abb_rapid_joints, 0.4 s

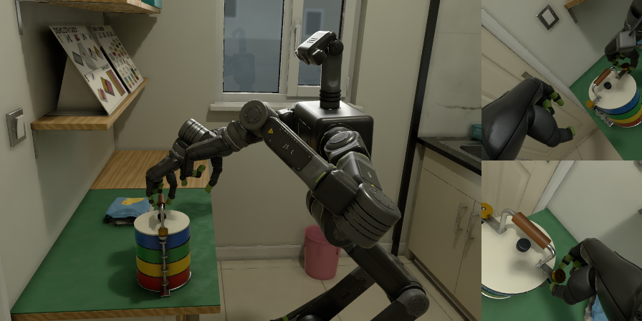R joints 75 2 -65 86 37 -90 54, 530 97 202, 0 0 -100, 97 26 0, 16, tips 16 25 124, 16 68 125, 7 45 70, -10 42 62, -22 41 56. L joints 62 78 -28 127 76 -77 34, 427 313 340, 20 -4 -98, -96 20 -21, 26, tips 15 -18 124, 15 -75 125, 6 -44 74, -10 -40 66, -21 -39 60. Torso joints 270. Base. Camera 432 1233 700, -11 -94 -31, -99 11 3
T_ROB_R: MoveAbsJ [75.4,2.3,-65.4,85.6,37.2,-90.4,54.1], vmax, fine, tool0;
T_ROB_R: g_MoveTo 16.4;
T_ROB_R: Set_thumb [15.7,25.0,124.5];
T_ROB_R: Set_index [15.7,67.9,124.9];
T_ROB_R: Set_middle [6.9,44.9,69.7];
T_ROB_R: Set_ring [-10.3,42.4,61.7];
T_ROB_R: Set_little [-22.0,40.7,55.7];
T_ROB_L: MoveAbsJ [62.1,78.1,-28.4,127.2,76.2,-77.5,33.5], vmax, fine, tool0;
T_ROB_L: g_MoveTo 26.4;
T_ROB_L: Set_thumb [15.3,-18.1,124.4];
T_ROB_L: Set_index [15.4,-75.3,125.2];
T_ROB_L: Set_middle [5.9,-43.7,73.8];
T_ROB_L: Set_ring [-10.0,-40.3,66.3];
T_ROB_L: Set_little [-21.1,-39.1,59.8];
Set_torso [270.4];
Set_base [0.0,0.0,0.0];

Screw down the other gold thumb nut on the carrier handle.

T_ROB_R: g_MoveTo 2.6;
T_ROB_R: Set_thumb [-0.8,35.0,124.1];
T_ROB_R: Set_index [30.7,58.0,124.6];
T_ROB_R: Set_middle [6.9,44.8,69.7];
T_ROB_R: Set_little [-21.8,40.7,55.9];
T_ROB_L: Set_thumb [15.7,-17.6,124.4];
T_ROB_L: Set_index [15.3,-75.8,125.2];
T_ROB_L: Set_middle [5.8,-43.6,73.2];
T_ROB_L: Set_little [-20.9,-39.1,59.9];
